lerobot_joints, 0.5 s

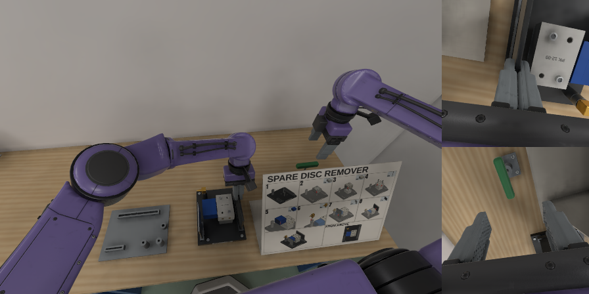R joints 168 83 18 113 -43 -113 -13, 423 -414 261, 1 1 -100, -97 25 -1, 68. L joints 99 -19 59 63 -25 -85 85, 397 -150 103, -25 4 -97, 13 99 0, 5. Torso joints 842. Base. Camera 126 -19 704, 63 -16 -76, -24 -97 0
{"right_j1.pos": 168.4, "right_j2.pos": 82.8, "right_j3.pos": 18.3, "right_j4.pos": 113.2, "right_j5.pos": -43.4, "right_j6.pos": -113.1, "right_j7.pos": -12.8, "right_grip.pos": 72, "left_j1.pos": 99.4, "left_j2.pos": -18.6, "left_j3.pos": 58.6, "left_j4.pos": 63.0, "left_j5.pos": -25.5, "left_j6.pos": -85.0, "left_j7.pos": 85.2, "left_grip.pos": 6, "t1.pos": 841.9, "forward.pos": 0.0, "left.pos": 0.0, "turn_left.pos": 0.0}

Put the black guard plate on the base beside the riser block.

{"right_j1.pos": 168.5, "right_j2.pos": 82.8, "right_j3.pos": 18.3, "right_j4.pos": 113.3, "right_j5.pos": -43.4, "right_j6.pos": -113.1, "right_j7.pos": -12.7, "right_grip.pos": 72, "left_j1.pos": 99.0, "left_j2.pos": -18.8, "left_j3.pos": 58.4, "left_j4.pos": 62.7, "left_j5.pos": -25.6, "left_j6.pos": -84.8, "left_j7.pos": 84.9, "left_grip.pos": 0, "t1.pos": 841.9, "forward.pos": 0.0, "left.pos": 0.0, "turn_left.pos": 0.0}
